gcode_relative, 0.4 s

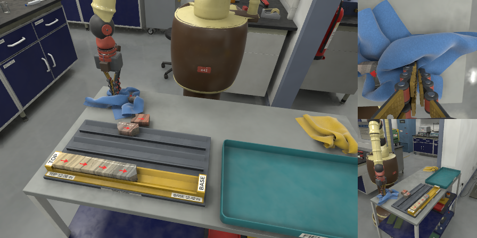R 388 -364 33, 0 -1 -100, -1 -100 1, 2. Base. Camera 1110 5 583, -74 -9 -67, -15 99 3

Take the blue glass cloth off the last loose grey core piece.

G91 G1 X-0.5 Y25.0 Z0.7 A0.2 B-0.2 C0.0 S0.0
